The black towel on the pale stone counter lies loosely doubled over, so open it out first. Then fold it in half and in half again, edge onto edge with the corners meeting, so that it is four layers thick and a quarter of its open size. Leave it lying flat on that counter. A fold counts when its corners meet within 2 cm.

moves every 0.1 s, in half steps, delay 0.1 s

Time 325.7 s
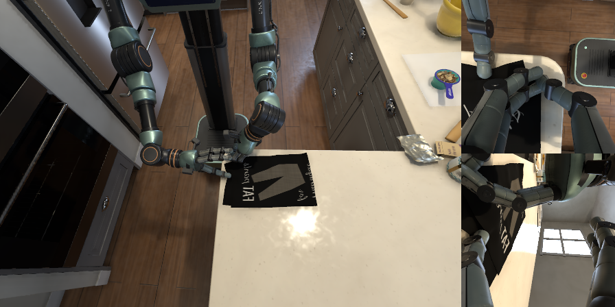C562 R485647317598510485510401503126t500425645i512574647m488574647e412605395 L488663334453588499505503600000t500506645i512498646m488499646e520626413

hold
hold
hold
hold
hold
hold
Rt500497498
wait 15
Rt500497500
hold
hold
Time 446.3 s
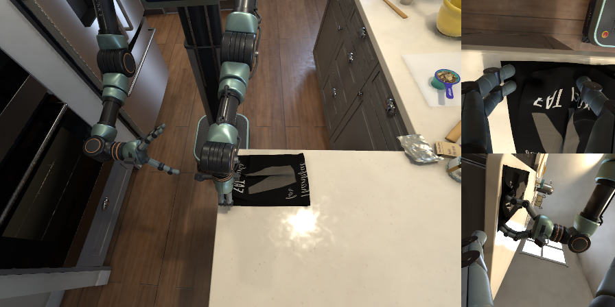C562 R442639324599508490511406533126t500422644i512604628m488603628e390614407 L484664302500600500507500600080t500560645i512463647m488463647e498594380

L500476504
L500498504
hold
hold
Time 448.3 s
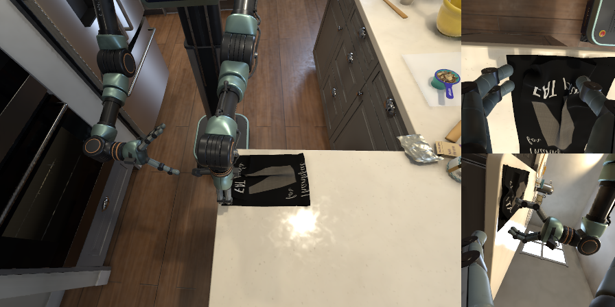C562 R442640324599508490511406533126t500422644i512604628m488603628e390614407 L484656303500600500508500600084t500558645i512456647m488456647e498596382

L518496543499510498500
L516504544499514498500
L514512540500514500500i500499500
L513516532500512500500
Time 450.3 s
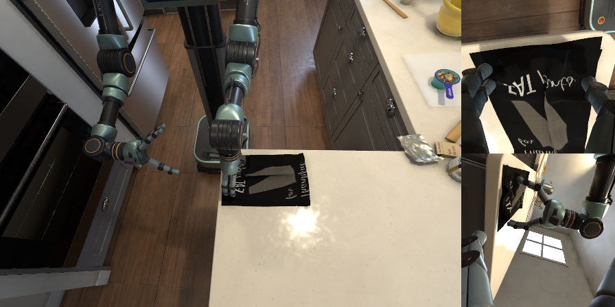C562 R442639324599508490511406533126t500422644i512604628m488603628e390614407 L489659314500600499522501598117t500568645i512434647m488434647e499609394

L501500497
L501504502
L500508504
L500510504
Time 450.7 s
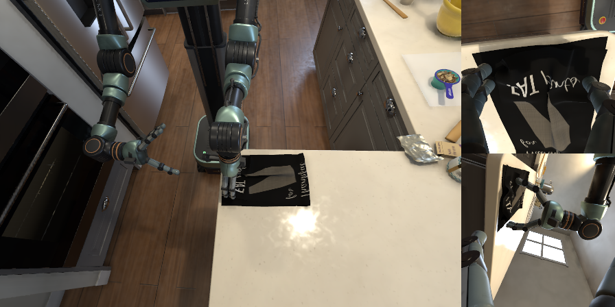C562 R442639324599508490511406533126t500422644i512604628m488603628e390614407 L489660313500600499522501598118t500568645i512433647m488433647e500608393

L500512504
L499512503
L501508502
L501502502
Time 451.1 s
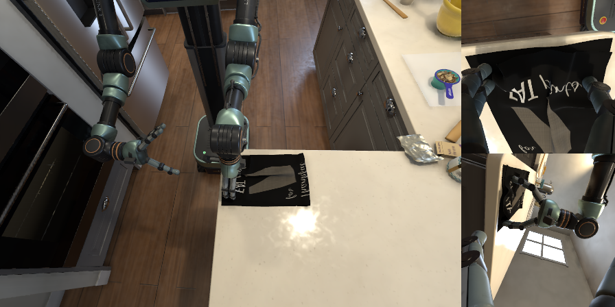C562 R442639324599508490511406533126t500422644i512604628m488603628e390614407 L489663313500600499522501598118t500568645i512433647m488433647e500609393

hold
L499498503
hold
Lt500495500i500504500m500503500
L501498506t500494500i500505500m500504500
L503498510i500505500m500504500
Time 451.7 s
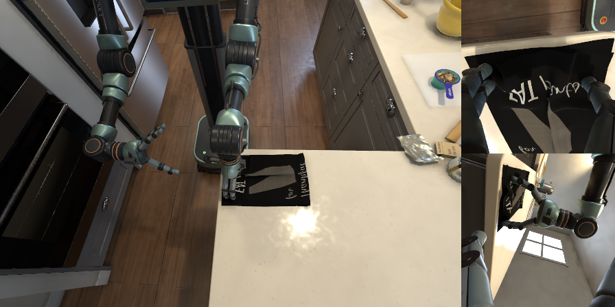C562 R442639324599508490511406533126t500422644i512604628m488603628e390614407 L489663313500600499522501598114t500566646i512435647m488435647e500609393

L502496512t500497500i500504500m500504500
L501496511m500503500
Li500501500m500499500
L500498504t500498501i500504501m500502501
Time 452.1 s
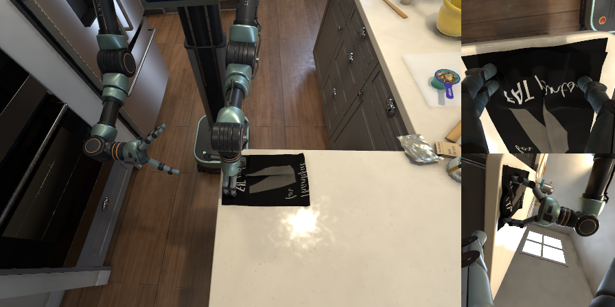C562 R442639324599508490511406533126t500422644i512604628m488603628e390614407 L489663315500600499522501598105t500562646i512440647m488439647e500610395

Lt500499500i500501500m500501500
Lt500497500i500504500m500504500
L501498502t500491501i500507501m500507501
Lt500499500i500501500m500499500
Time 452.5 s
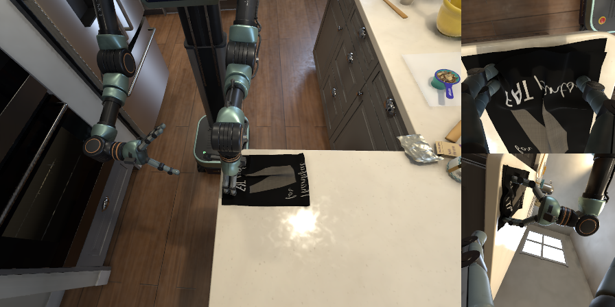C562 R442640324599508490511406533126t500422644i512604628m488603628e390614407 L489663315500600499522501598102t500560646i512442647m488441647e500610395

Lt500503499i500497499m500498499
Lt500505499i500495499m500497499
hold
hold
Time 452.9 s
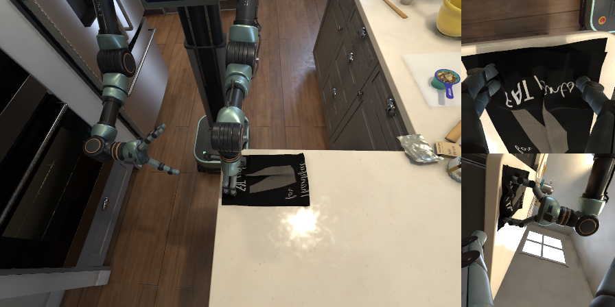C562 R442639324599508490511406533126t500422644i512604628m488603628e390614407 L489663315500600499522501598102t500560646i512441646m488441647e500610395

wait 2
L501500502
L499502503
L499504503
L500504504
L502502503
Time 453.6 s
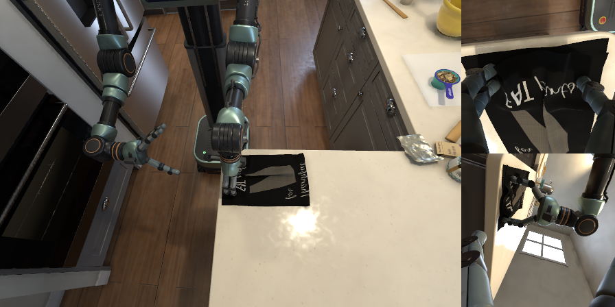C562 R442639324599508490511406533126t500422644i512604628m488603628e390614407 L489664315500600499522501598102t500560646i512441646m488441647e500610395

L502504503
hold
hold
hold
hold
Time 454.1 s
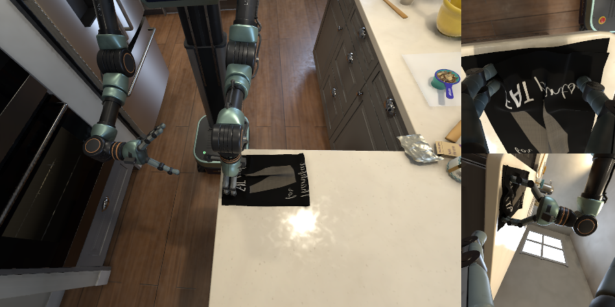C562 R442639324599508490511406533126t500422644i512604628m488603628e390614407 L489664315500600499522501598103t500560645i512441646m488441647e500610395

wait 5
Lt500501500
hold
Li500499501
hold
hold
hold
Li500498500m500499501
hold
hold
Li500498500m500498500
Li500498500m500497500
Li500498500
Li500498500m500497500
Li500498500m500497500
Li500498500
Li500498500m500497500
Li500498500m500497500
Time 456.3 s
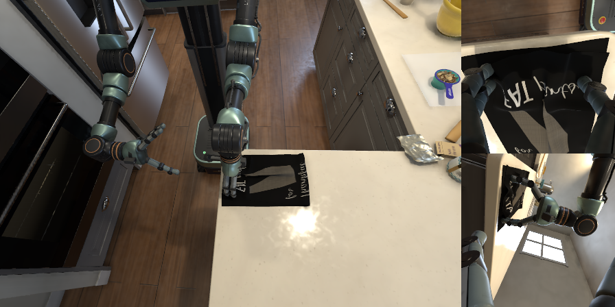C562 R442639324599508490511406533126t500422644i512604628m488603628e390614407 L489664315500600499522501598110t500561645i512435647m488433647e500610395

Li500498500m500497500
Li500498500m500497499
Li500498500m500497499
Li500497500m500497499
hold
Li500497500m500498500
Li500497499m500498500
Li500496499m500498500
Li500496499m500497499
hold
Li500497499
Lm500499500
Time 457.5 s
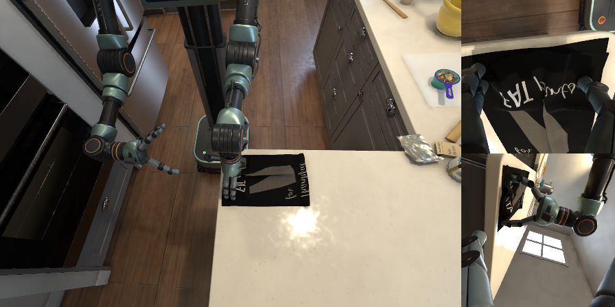C562 R442639324599508490511406533126t500422644i512604628m488603628e390614407 L489664315500600499522501598120t500562645i512425646m488425646e500610394

L501498502500500500500
L499496503i500499500
L499494503i500499500
L499484503496500500500t500499500
L501476502
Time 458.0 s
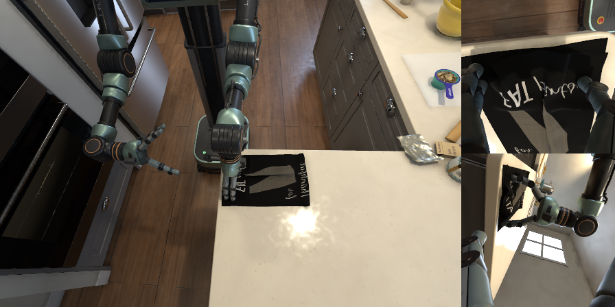C562 R442640324599508490511406533126t500422644i512604628m488603628e390614407 L489664315500600500522500598121t500562645i512423645m488424646e500610394

L500476504
L499478503
L499480503
L499484503
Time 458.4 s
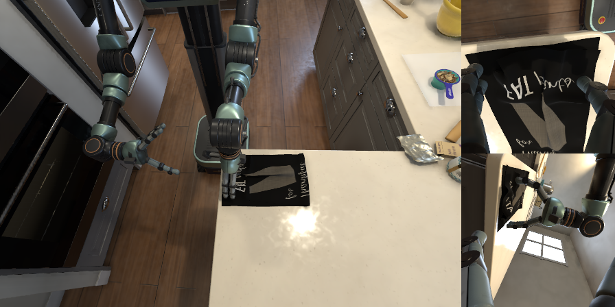C562 R442639324599508490511406533126t500422644i512604628m488603628e390614407 L489659315500600498522502598120t500561645i512423645m488424646e499610395

hold
hold
L501498502
hold
Lt500502500i500507501m500506501
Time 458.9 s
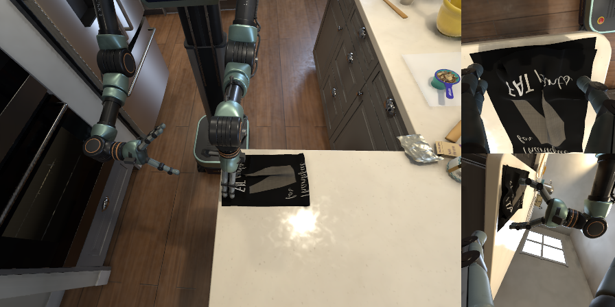C562 R442639324599508490511406533126t500422644i512604628m488603628e390614407 L489657315500600498522502598120t500561645i512423645m488424646e499610395

L498496497t500494500i500515501m500514501
L496494489i500514501
L493492483501498502500i500512500m500511500
L491492480503496501500t500497500i500512500m500510499
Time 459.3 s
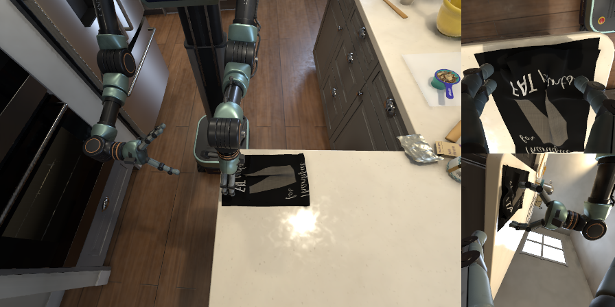C562 R442639324599508490511406533126t500422644i512604628m488603628e390614407 L488657313500600498522501598102t500556645i512437647m488437647e499609393

L493492479502496499500t500498500i500512500m500511500
L492492477500496500500t500497500i500512500m500511500
L494494478500496500500t500496500i500512500m500512500
L495494480500496500500t500494500i500512500m500512500
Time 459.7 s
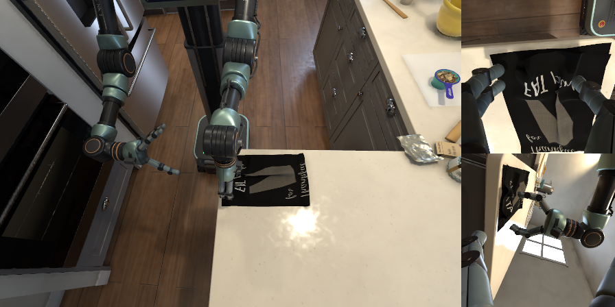C562 R442639324599508490511406533126t500422644i512604628m488603628e390614407 L487656308500600500519500598086t500553645i512451647m488449647e498603388

L495494482500496500500t500493500i500512500m500512500
L496496484500496500500t500492500i500512500m500512500
L495498487498496501500t500492500i500512500m500512500
L497498490500496500500t500492500i500512500m500512500
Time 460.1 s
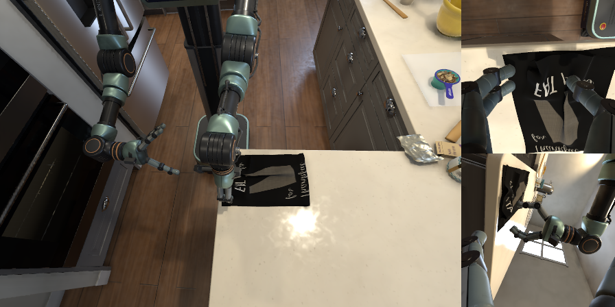C562 R442639324599508490511406533126t500422644i512604628m488603628e390614407 L485655303500600500516500599064t500545645i512465647m488463647e498597383

L498504492500496500500t500490500i500512500m500512500
L499512494t500488500i500505500m500505500
L500514496498498501500t500488500i500505500m500506500
L502510499t500488500
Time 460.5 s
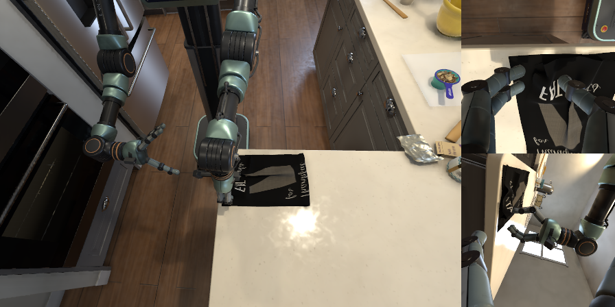C562 R442639324599508490511406533126t500422644i512604628m488603628e390614407 L485658301500600501513499599041t500533646i512476647m488474647e498593380

L501504502t500498499i500504499m500504499
L499498503500500500500t500497500i500501500m500502500
Lt500498500i500502500m500502500
Lt500494499i500504499m500504499
